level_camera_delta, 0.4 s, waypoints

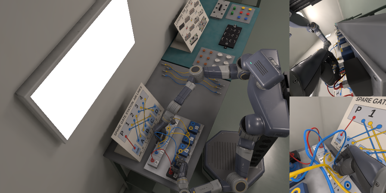R -62 1559 696, 7 86 -50, -99 -1 -15, 1, tips 17 34 124, 17 55 125, 7 45 64, -10 43 57, -22 41 51. L 14 1557 554, -64 26 72, -73 11 -68, 0, tips 14 -37 107, 18 -56 109, 7 -45 62, -10 -43 55, -22 -42 51. Base. Camera 1633, -9 83 55, 99 11 0

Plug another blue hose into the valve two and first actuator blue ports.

R498503498502500499499t499507498i501494498m500499504r500499502l500499502 L499514497499500499500t505486491i503514491m500500501r500500500l500500501 B500500500
